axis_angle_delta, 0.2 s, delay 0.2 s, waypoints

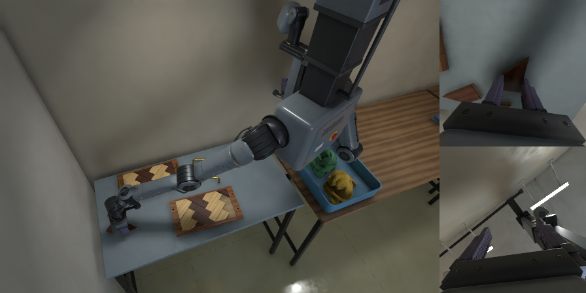R 267 -229 557, 17 13 98, -8 99 -12, 94. L 380 717 23, 0 0 -100, -93 36 0, 38. Camera -336 798 1305, 48 -46 -75, -66 -75 4

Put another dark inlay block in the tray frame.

right position: 0.0 -0.1 0.0
left position: 0.0 -0.1 0.7; rotation: -0.63 0.76 -0.16 0.3; gripper: 3.3
